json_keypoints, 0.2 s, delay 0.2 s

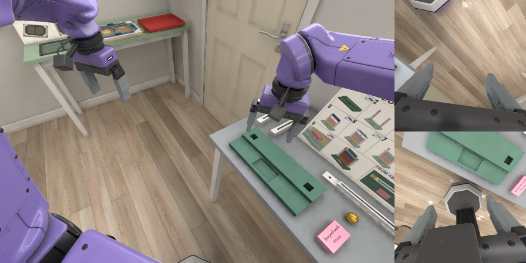R 487 -37 1038, 0 0 -100, 0 -100 0, 94. L 423 407 1090, 0 0 -100, 0 100 0, 94. Base. Head 21 49. Camera 123 29 1394, 62 24 -75, 36 -93 0
{"right": {"points": [486.9, -36.4, 1158.3, 487.0, 20.3, 1038.1, 486.9, -93.7, 1038.4]}, "left": {"points": [422.9, 407.6, 1210.0, 423.0, 464.4, 1089.9, 423.0, 350.4, 1090.1]}, "base": [0.0, 0.0, 0.000], "head": [0.367, 0.847]}

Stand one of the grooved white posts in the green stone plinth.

{"right": {"points": [487.3, -38.9, 1157.9, 487.4, 18.1, 1037.9, 487.3, -95.9, 1037.9]}, "left": {"points": [425.1, 405.0, 1209.9, 425.1, 462.0, 1089.9, 425.1, 348.0, 1089.9]}, "base": [26.8, 0.1, 0.003]}
